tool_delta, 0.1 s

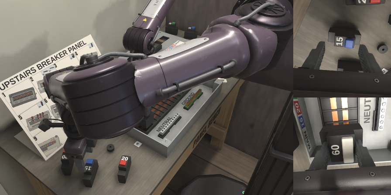R -27 655 695, 1 100 1, 81 0 -59, 44. L -190 644 470, 0 100 0, 13 0 99, 60. Base. Camera 1572, -1 65 76, 100 1 0

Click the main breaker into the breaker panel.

R501499503500499500490 L500500500500500500500 B500500500
